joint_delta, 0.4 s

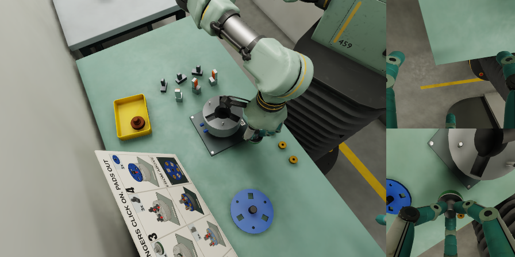R joints 107 25 -96 106 -109 104 50, 453 -73 132, 0 0 -100, -100 4 0, 11, tips 0 -14 146, 11 7 146, -12 7 147. L joints 121 50 -105 96 -111 120 -86, 487 304 217, 0 0 -100, 0 -100 0, 142, tips 0 82 147, 71 -41 147, -71 -41 147. Torso joints 281. Base. Camera 731 3 689, -28 -34 -90, -68 73 -6

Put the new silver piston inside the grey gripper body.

R554642485535510555512489t500518490i479487485m523486484 L500500500500500500500500 B500500500
